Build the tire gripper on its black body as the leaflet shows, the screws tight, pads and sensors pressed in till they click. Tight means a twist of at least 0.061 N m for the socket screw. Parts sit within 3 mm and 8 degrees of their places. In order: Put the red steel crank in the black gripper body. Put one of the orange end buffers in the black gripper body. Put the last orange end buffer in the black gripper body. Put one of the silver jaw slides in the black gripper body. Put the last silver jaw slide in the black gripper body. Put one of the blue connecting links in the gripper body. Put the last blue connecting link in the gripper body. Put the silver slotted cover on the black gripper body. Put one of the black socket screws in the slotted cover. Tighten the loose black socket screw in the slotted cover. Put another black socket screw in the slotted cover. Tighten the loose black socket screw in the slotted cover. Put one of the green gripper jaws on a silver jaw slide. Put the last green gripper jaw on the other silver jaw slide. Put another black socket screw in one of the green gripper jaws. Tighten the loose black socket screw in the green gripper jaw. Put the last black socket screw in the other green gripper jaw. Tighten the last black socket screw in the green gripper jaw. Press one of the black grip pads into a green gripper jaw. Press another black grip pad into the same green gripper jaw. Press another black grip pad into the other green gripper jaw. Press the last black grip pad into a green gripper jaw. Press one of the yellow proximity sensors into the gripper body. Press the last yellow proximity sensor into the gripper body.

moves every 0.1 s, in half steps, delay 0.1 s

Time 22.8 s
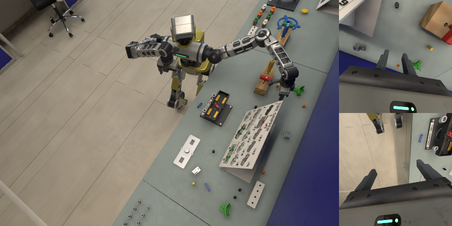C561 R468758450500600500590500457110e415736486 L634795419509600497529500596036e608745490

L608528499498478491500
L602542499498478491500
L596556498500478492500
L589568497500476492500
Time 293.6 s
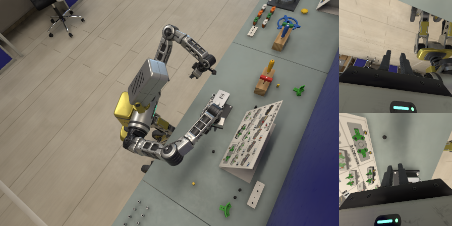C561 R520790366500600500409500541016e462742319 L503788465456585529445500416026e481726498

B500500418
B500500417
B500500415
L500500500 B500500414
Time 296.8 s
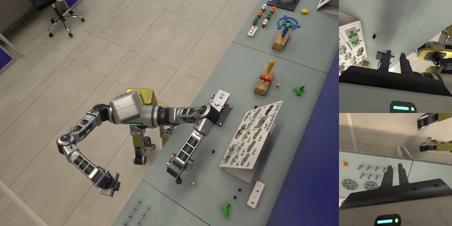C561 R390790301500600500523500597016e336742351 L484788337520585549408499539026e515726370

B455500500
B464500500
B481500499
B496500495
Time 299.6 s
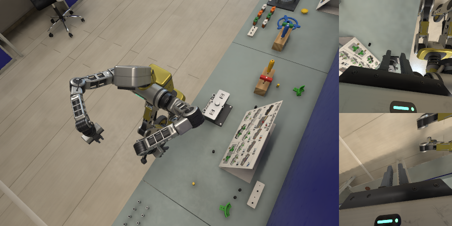C561 R360790372500600500568500573016e339742443 L459788356542585532439500580026e503726370

B430500500
B429500500
B429500500
B430500500
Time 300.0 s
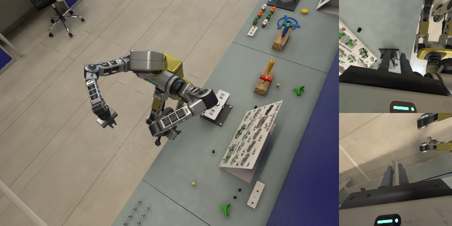C561 R379790396500600500568500573016e357742467 L478788380542585532439500580026e522726394

B433500500
B436500500
B441500500
B446500500
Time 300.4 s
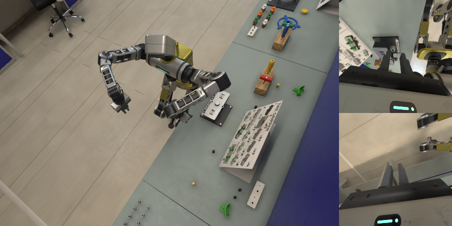C561 R397790418500600500568500573016e374742489 L496788403542585532439500580026e539726416

B452500501
B459500501
B468500500
B477500500
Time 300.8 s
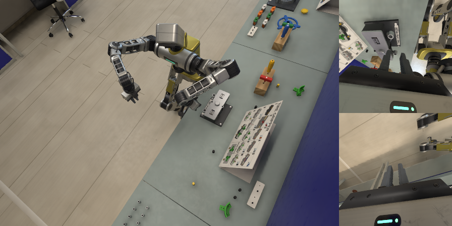C561 R409790434500600500568500573016e385742503 L508788418541585532439500579026e550726430

B485500500
B494500501
B499500509
B501500524
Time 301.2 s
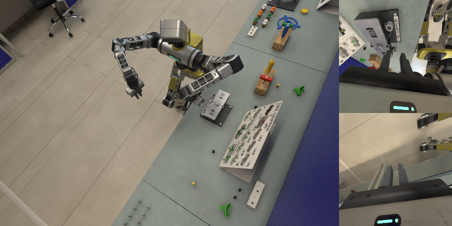C561 R412790438500600500568500573016e388742505 L512787423541585532439500579026e554726434

R501500499 B500500542
L504500502 B500500555
B499500564
R501500499 B499500567
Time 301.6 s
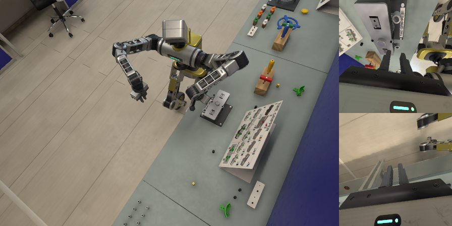C561 R424790428500600500558500582016e392742489 L525788426537585538429500571026e567726444

B500500564
B500500556
B500500544
R499500501 B500500529
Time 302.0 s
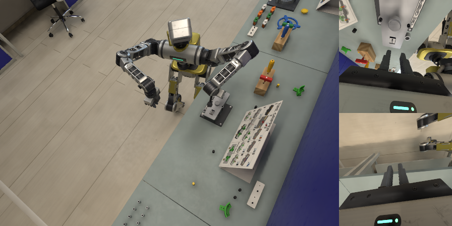C561 R443790418500600500542500591016e400742473 L542788434529585544418499557026e579726459

hold
R496500501 L497500497
hold
hold
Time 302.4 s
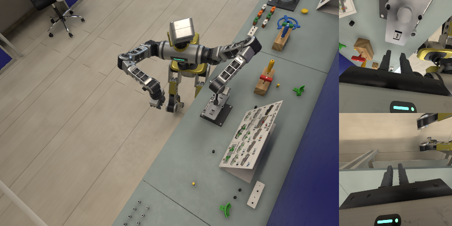C561 R446790417500600500539500592016e400742472 L545788436528585545416500554026e580726460

R501500499
hold
hold
L507496502500498500518
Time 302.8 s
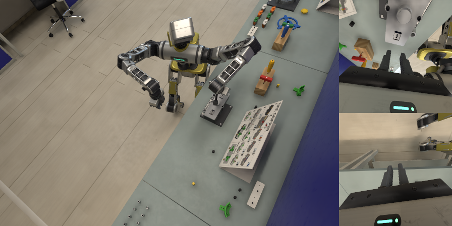C561 R446790416500600500539500592016e400742472 L545788436528585544416500554026e580726460

L541480506494486503500
L577466510491474505500e554508570
L600472514488470505500e550502590
L604484516488470505500e540502591
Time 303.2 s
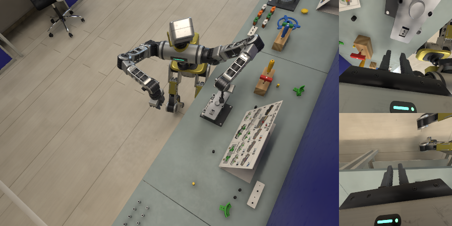C561 R446790416500600500539500592016e400742472 L556783437520588544410499543028e589728473

L607494516489468502500e536510586
L610498516489468502500e523506579
L611500515487468501500e512502573
L611498515489468500500e511506563
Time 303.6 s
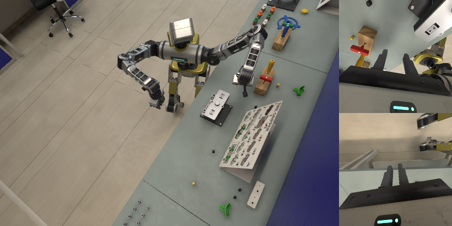C561 R446790416500600500539500592016e400742472 L578782441507592539402499521044e595729490

L611500515489470500500e513514550
L614500515487470498500
L614500515487468498500
L614500515487468498500
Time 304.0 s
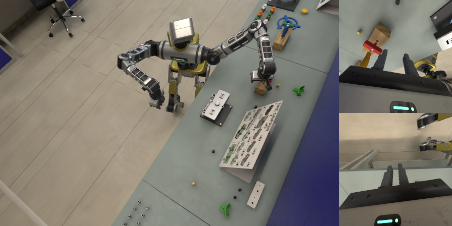C561 R446790416500600500539500592016e400742472 L602782444498595531400499498044e598733499

L613502513487468495500
L613506513489468494500
L613516513489470494500
L610530513487470495500
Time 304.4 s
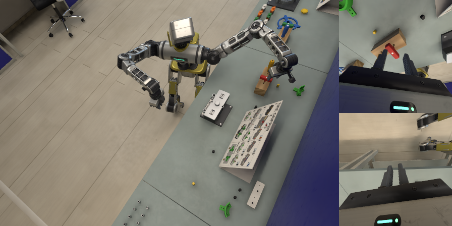C561 R446790416500600500539500592016e400742472 L625783446493597522403499474044e601737500

L604544513488468492500
L600554511488468492500
L594566511489468491500
L590574510489468491500
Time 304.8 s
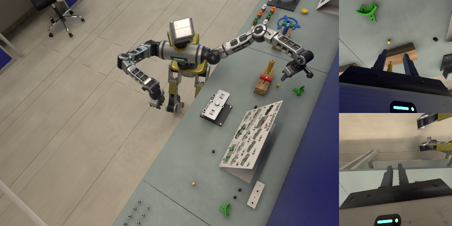C561 R446790416500600500539500592016e400742472 L646793449493599512412499453044e605745498

L586578511489468491500
L583580511491468490500
L575574507493470490500
L563564507493476490500
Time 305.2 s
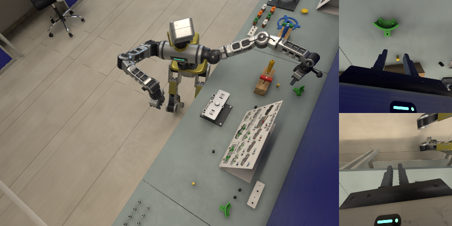C561 R446790416500600500539500592016e400742472 L664810451496600503425499434044e609756492

L544550506493484493500
L525534504496490496500
L513516502
hold
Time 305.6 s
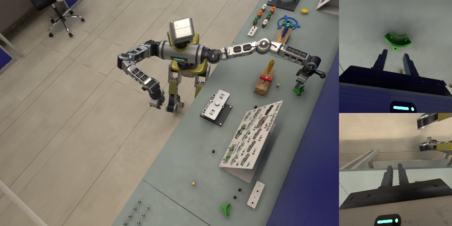C561 R446790416500600500539500592016e400742472 L672820451499600500432499426044e611761490

hold
L500500500
hold
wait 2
L500518500
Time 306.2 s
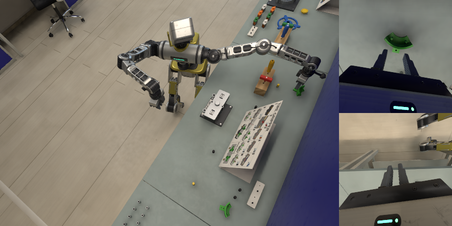C561 R446790416500600500539500592016e400742472 L672820451500600500432500426044e611761490

L497538500
L497546497
L497542497
L499532499
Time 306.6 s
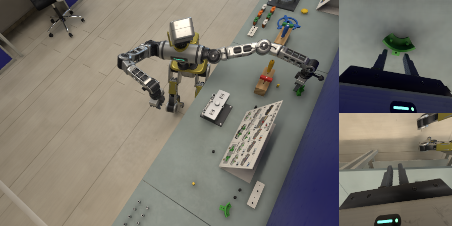C561 R446790416500600500539500592016e400742472 L672827451500600500432500426044e611763490

L500520500
hold
hold
hold
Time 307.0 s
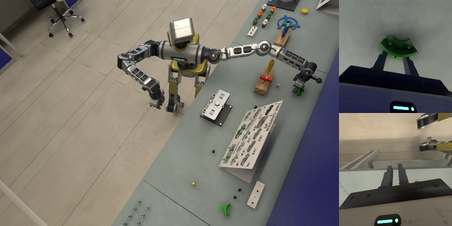C561 R446790416500600500539500592016e400742472 L671831451500600500432500426044e611764490

L500500500501500499460
L500500500501500499460
L500500500500500500460
L500500500500500500490
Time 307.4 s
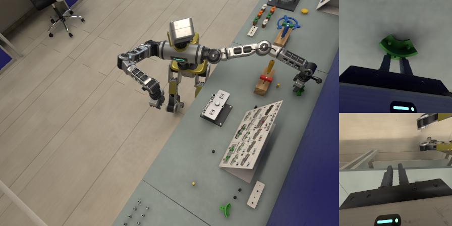C561 R446790416500600500539500592016e400742472 L671831451500600500432500426023e611764490

L500500500500500500490
L500500500500500500490
hold
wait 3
L500484500
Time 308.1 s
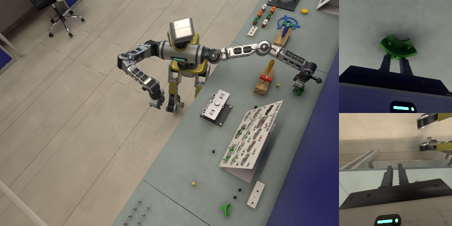C561 R446790416500600500539500592016e400742472 L671831451500600500432500426023e611764490

L496466498500504500500
L479444495500524500500
L462430488500546500500
L450426484500562500500e490460539
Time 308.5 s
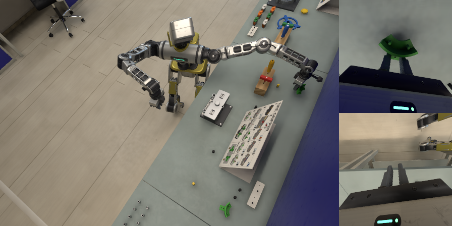C561 R446790416500600500539500592016e400742472 L667820450501600500421501439023e610758494

L443432482501568501500
L440436482501568501500
L440436482501568501500
L439438480500570503500
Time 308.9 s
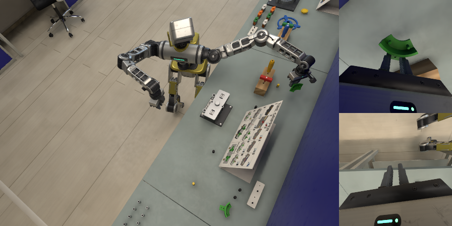C561 R446790416500600500539500592016e400742472 L655806446501600501401501485023e607750501

L437440479500570503500
L434446479501568501500
L429452479500568500500
L425460477499570501500
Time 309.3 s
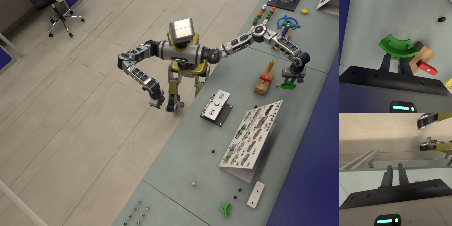C561 R446790416500600500539500592016e400742472 L641794442501600501407501536023e605746504

L420466475500570503500e500502506
L419476474501568501500
L418486472501568501500
L415492472500568503500
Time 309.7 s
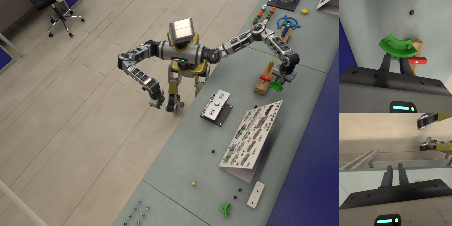C561 R446790416500600500539500592016e400742472 L623788436501600501437500578023e605746505

L415496472500568503500
L415500472500568500500
L415500472500570500500e504502478
L413502474501570501500e500492473
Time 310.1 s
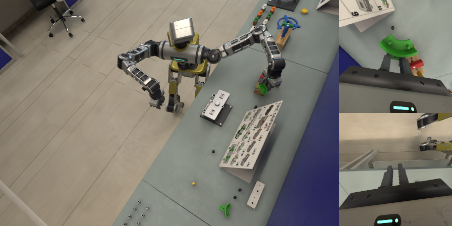C561 R446790416500600500539500592016e400742472 L605788431501600500484500599023e606747501

L415502472501568501500e503500465
L413502471500568503500e505508458
L415500472500568503500e498498456
L413500474500568500500e497498449
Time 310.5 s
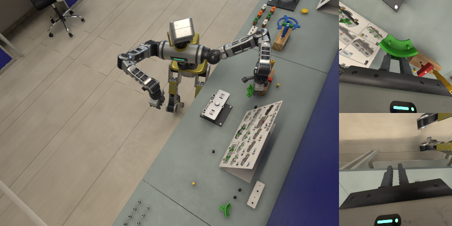C561 R446790416500600500539500592016e400742472 L587788425500600500535499594023e606747493

L413500474500570500500e497504443
L415500472500570503500e488490446
L415500472500568503500e480478445
L415500472500568500500e476474444
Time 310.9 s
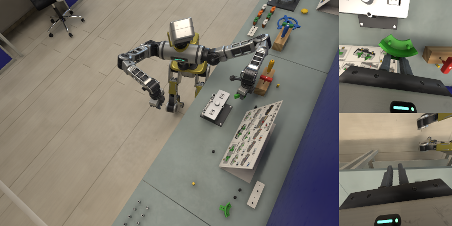C561 R446790416500600500539500592016e400742472 L568788419501600501577499564023e603744481

L413500471499570501500e470472443
L413500471500570503500
L413500474500568503500
L413502474500568500500
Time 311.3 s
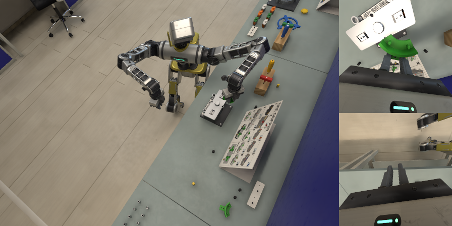C561 R446790416500600500539500592016e400742472 L550788414500600501598500518023e595737469

L413504471500570500500e449474444
L415510472499570501500
L420520473499568501500
L439534480499560501500
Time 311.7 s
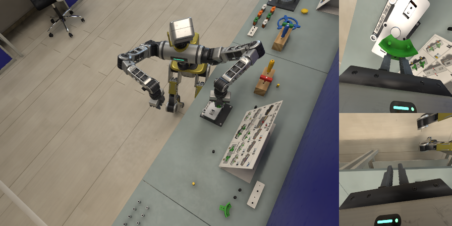C561 R446790416500600500539500592016e400742472 L532791408501600500594499467023e584733457

L460548486500552503500
L482546492500532500500
L493536495500512500500
L499518499
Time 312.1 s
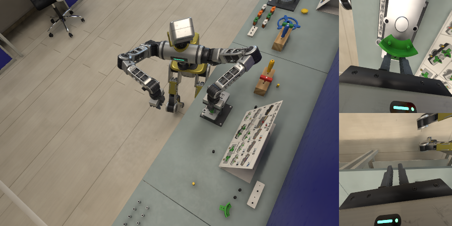C561 R446790416500600500539500592016e400742472 L526800406500600501583500444023e581735452

L500506500
hold
L500500500
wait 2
L501500501
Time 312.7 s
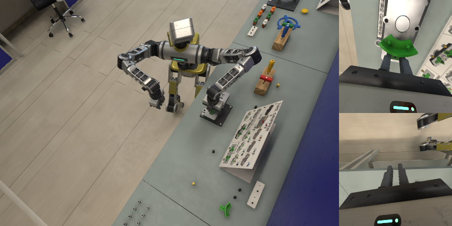C561 R446790416500600500539500592016e400742472 L526801406500600500583500444023e581735451

L500502503
L500504503
L500504503
L500506500500498500500
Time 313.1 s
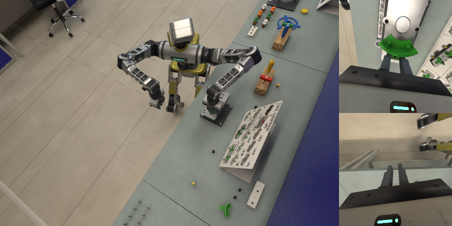C561 R446790416500600500539500592016e400742472 L526801407500600500583500444023e581735451

L500506500
L500508500
L500506500
L500504500
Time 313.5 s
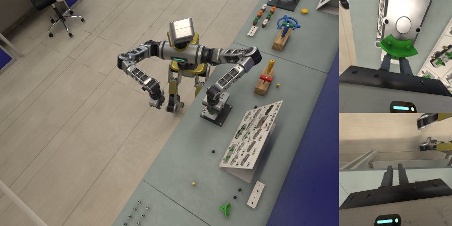C561 R446790416500600500539500592016e400742472 L526803407500600500583500445023e581735451

hold
hold
hold
L500506500
L500510500
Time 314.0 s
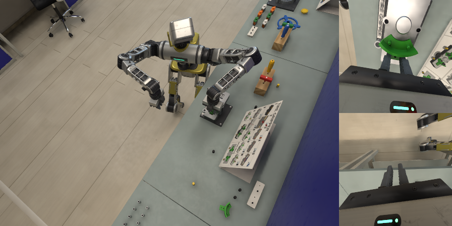C561 R446790416500600500539500592016e400742472 L526803407500600500583500445023e581735451

L500508500
hold
hold
L501504501500500500514
L501504501500500500507
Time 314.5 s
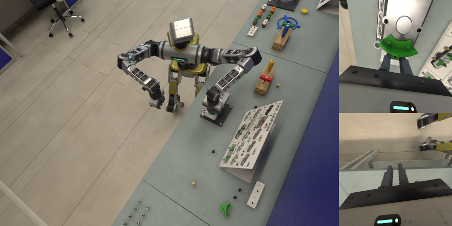C561 R446790416500600500539500592016e400742472 L526804407500600500583500445023e581736451

hold
hold
hold
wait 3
L499476499
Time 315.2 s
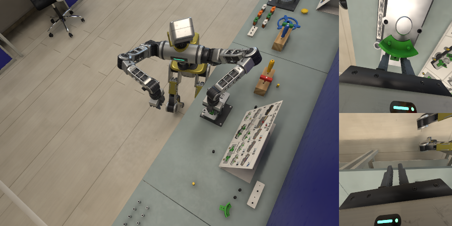C561 R446790416500600500539500592016e400742472 L526805407500600500583500445030e582736451

L500456500
L500446500
L500450500
L500468500
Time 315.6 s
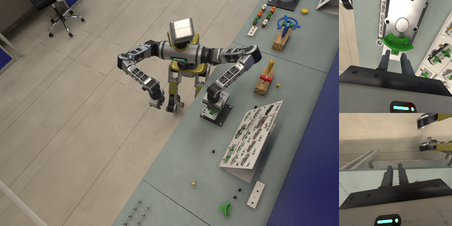C561 R446790416500600500539500592016e400742472 L526795407500600500583500445030e581733453

hold
L500506500
L500510500
L500508500
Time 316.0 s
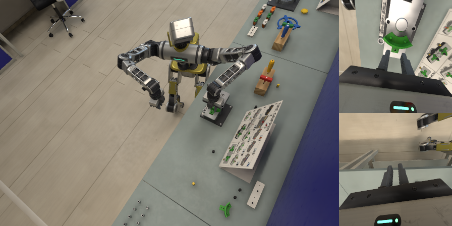C561 R446790416500600500539500592016e400742472 L526794407500600500583500445030e581733453

hold
hold
hold
B500500496
B500500484
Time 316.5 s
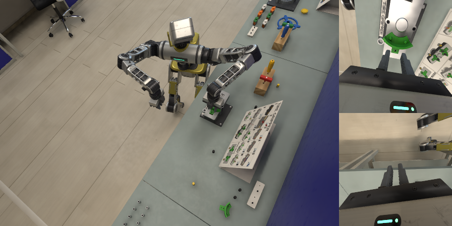C561 R446790417500600500539500592016e400742472 L526795407500600500583500445030e581733453

B500500467
R497500500 L497500500 B500500451
B500500439
R499500501 L497500500500502500500 B500500433
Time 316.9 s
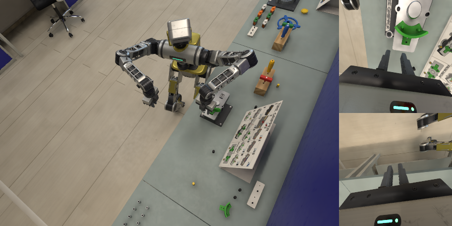C561 R432790423500600500551500586016e394742484 L510795403500600500575500434030e570733441

R499500501 B500500433
B500500438
B500500448
B500500462
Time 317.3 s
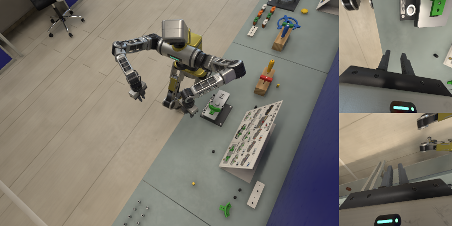C561 R414790436500600500566500575016e388742503 L487795401500600500561500421030e553733428

L501500499 B500500479
R501500499 B502500494
R503500497 L504500499500498500500 B508500501
B517500502
